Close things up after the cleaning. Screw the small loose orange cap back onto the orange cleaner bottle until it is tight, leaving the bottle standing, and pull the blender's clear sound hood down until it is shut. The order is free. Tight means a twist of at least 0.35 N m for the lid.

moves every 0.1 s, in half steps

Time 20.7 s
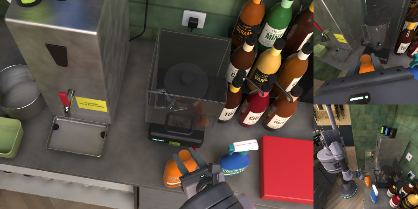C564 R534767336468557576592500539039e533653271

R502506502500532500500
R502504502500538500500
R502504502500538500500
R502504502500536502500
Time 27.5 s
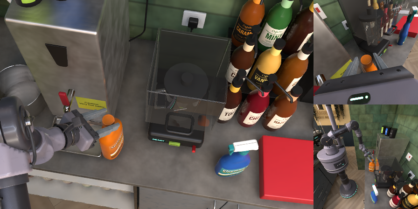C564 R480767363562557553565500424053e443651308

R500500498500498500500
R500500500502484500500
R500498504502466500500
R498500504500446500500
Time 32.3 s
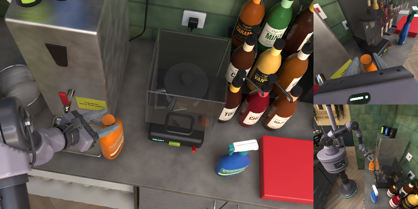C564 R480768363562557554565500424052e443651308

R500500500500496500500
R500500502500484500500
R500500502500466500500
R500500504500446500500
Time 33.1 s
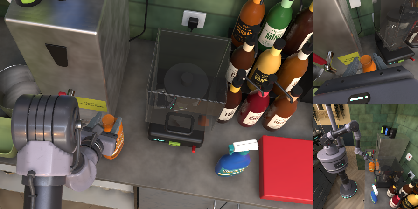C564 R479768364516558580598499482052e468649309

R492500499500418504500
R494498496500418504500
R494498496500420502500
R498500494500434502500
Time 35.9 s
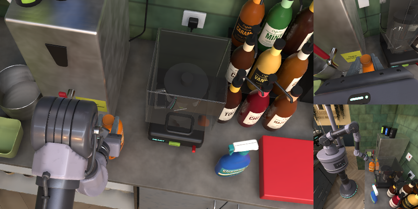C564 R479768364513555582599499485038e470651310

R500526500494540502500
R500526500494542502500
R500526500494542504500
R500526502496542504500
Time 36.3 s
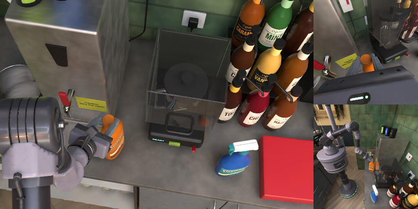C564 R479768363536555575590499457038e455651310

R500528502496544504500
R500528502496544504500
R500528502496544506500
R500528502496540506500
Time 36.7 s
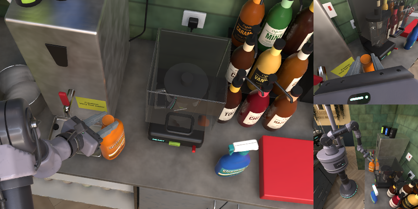C564 R480768363557555562574499433039e444652308

R500528502497528508500
R500526502
hold
hold
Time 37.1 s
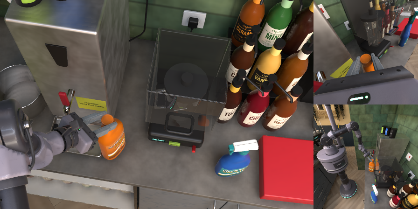C564 R479768363562555556568499426039e442653308

R512514499
R520506499
R518498501
R516492503
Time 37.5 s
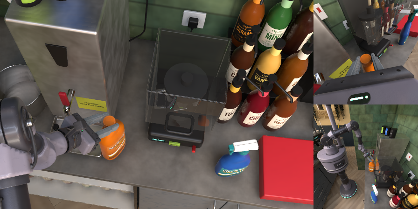C564 R481768362560557555567501426039e444651308

R528486496498510498500
R547484487500514498500
R573482477502520496500
R570492467500518498500
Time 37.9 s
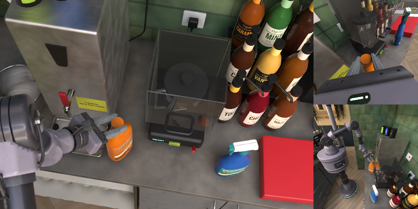C564 R490767359565558550561501420038e448649308

R560492466500518498500
R558492466500518498500
R564494465502518498500
R568496463502518500500
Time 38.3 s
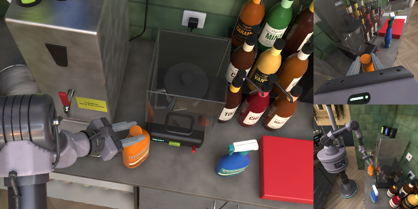C564 R503766352571558540549500413038e456648309

R564496465500518500500
R560496468500520498500
R560496468500520498500
R564496465500518498500
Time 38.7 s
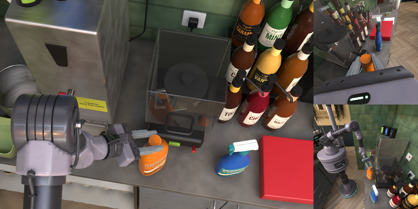C564 R518766345576558530536500407038e466648309

R564494465500518498500
R562494465502518498500
R560496468502516498500
R556498470500516498500
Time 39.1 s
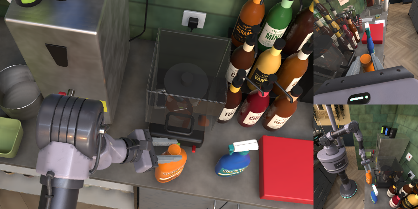C564 R532766337579558520524500403038e476649308

R538504477500512500500
R517508489500506500500
R504508496
R498506498
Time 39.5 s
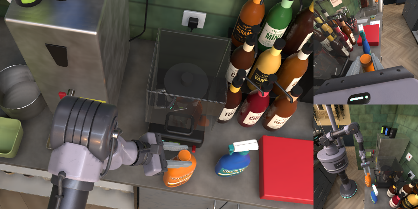C564 R538768334580558515518500402038e480651308

hold
hold
hold
R498496500
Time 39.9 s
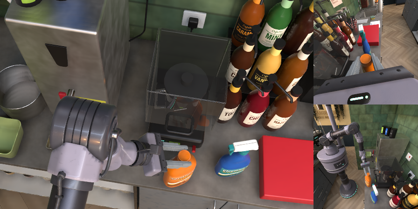C564 R538768334580558515518500402038e480651309

hold
hold
hold
R500500500500500498522
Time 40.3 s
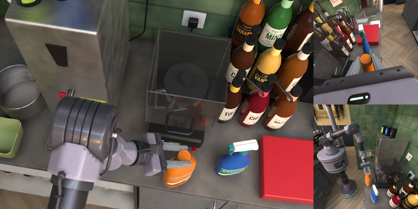C564 R538768334580558515518500402038e480651308

hold
hold
hold
hold
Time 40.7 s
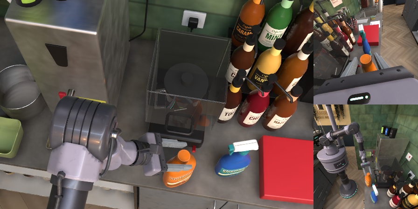C564 R538768334580558515518500402060e480651308

hold
hold
R496500498
R488498497
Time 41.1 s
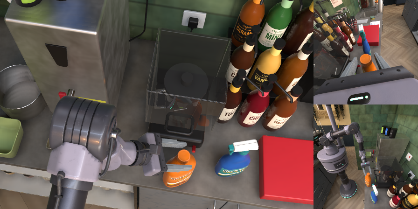C564 R537768334581557515518500402060e479651309

R475488494500498500500
R465478490500494500500
R459474487500490500500
R455474485500482500500
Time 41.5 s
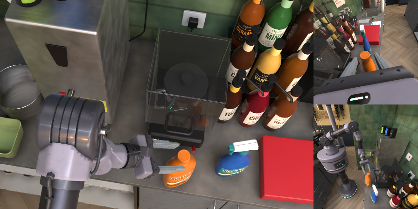C564 R531765333580557518522500402060e474646307

R453474481500476500500
R454474479500470500500
R456476477500466500500
R456478477500466500500
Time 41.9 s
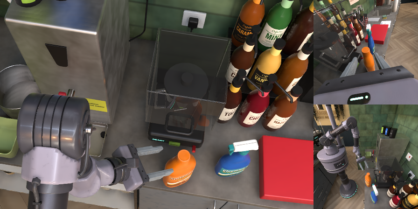C564 R520758328574557536544500410060e470639305

R460478479500470500500
R467480482500472500500
R475488488500480500500
R483494493500488500500
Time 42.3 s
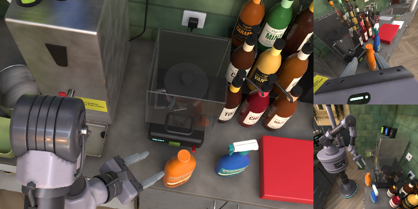C564 R512754324565558550561500421060e469636303

R492496497500492500500
hold
hold
hold
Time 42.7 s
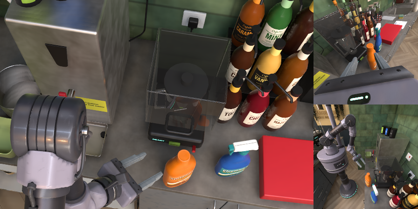C564 R511754323563558552563500423060e469636303

hold
hold
hold
hold
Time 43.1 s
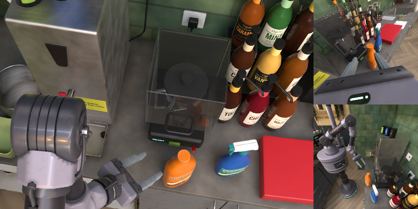C564 R511754323563558552563500423060e469636303

hold
hold
hold
hold
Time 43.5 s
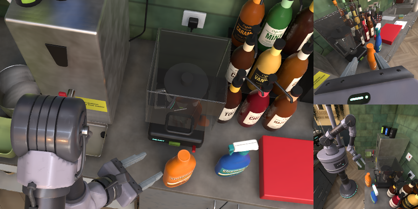C564 R511754323563558552563500423060e469636303

done
